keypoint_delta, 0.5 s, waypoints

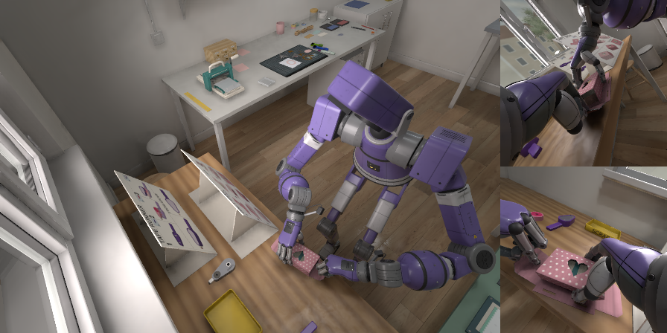R 85 973 460, 16 95 -27, -64 -10 -76, 62, tips 15 9 124, 21 86 125, 4 86 125, -13 86 121. L 171 976 397, -50 86 8, 81 50 -31, 0, tips 21 -44 80, 17 -47 124, 6 -44 74, -10 -40 66. Base. Camera 1001, -6 73 69, 100 9 0

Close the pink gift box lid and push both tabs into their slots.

R500501500498500496503501503t500499500i500500500m500500500 L503521500499500498499501498t500500500i500499500m500500500r500500500 B500500500
